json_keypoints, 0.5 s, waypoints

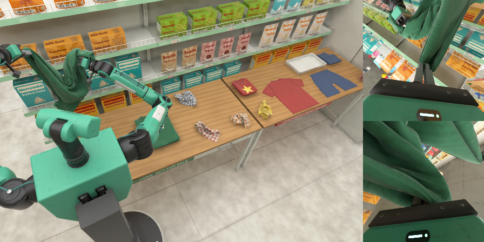R 726 -118 1555, 71 69 15, -58 44 68, 3. L 643 58 1685, 66 -57 -49, 33 80 -50, 5. Base. Camera -511 -100 2359, 54 -33 -77, -48 -87 4
{"right": {"points": [641.3, -201.3, 1536.0, 732.8, -123.5, 1546.7, 719.3, -113.3, 1562.5]}, "left": {"points": [563.6, 126.1, 1742.9, 647.2, 67.8, 1678.4, 639.1, 47.8, 1690.7]}, "base": [0.0, 0.0, 0.000]}

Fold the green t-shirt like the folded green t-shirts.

{"right": {"points": [617.1, -217.7, 1591.9, 712.1, -145.6, 1573.1, 704.5, -134.6, 1595.1]}, "left": {"points": [577.6, 150.3, 1689.4, 655.9, 90.0, 1620.4, 650.0, 71.6, 1633.8]}}
